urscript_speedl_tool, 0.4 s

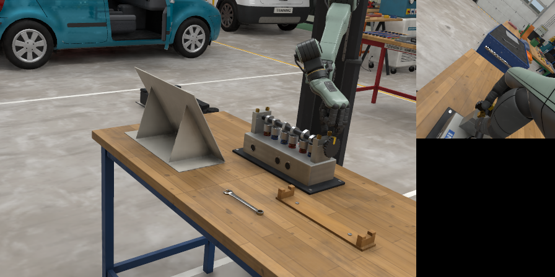R 426 501 1494, -1 100 1, 57 1 -82, 9, tips 19 36 149, 21 76 150, 8 52 90, -14 48 79. Base. Camera 1549, 2 35 94, 100 -7 0

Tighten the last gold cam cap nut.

speedl(in_tool([0.000, 0.001, 0.004, 0.00, -0.01, -1.13]), a=5)
rq_move(235)
set_thumb([0.000, 0.000, 0.000])
set_index([0.000, 0.000, 0.000])
set_middle([0.000, 0.000, 0.000])
set_ring([0.000, 0.000, 0.000])
set_base([0.000, 0.000, 0.000])
